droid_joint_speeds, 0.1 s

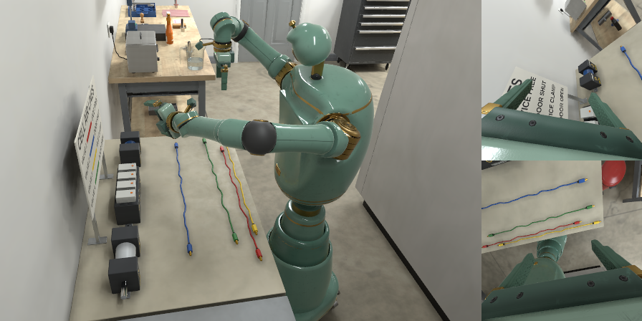R joints 130 54 -88 118 -106 134 -159, 344 -227 1246, 0 0 -100, 0 -100 0, 110. L joints 115 23 -116 91 19 -1 18, 599 -60 1187, 48 -82 -31, -42 9 -90, 110. Torso joints 363. Base. Camera 588 1164 1843, -20 -80 -57, -98 20 5

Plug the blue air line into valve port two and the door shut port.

[-0.01, 0.00, 0.00, 0.01, 0.00, -0.01, 0.01, 0.00, -0.18, 0.07, 0.01, -0.09, -1.70, 1.11, -0.60, 0.00, 0.003, 0.000, 0.000, 0.00]
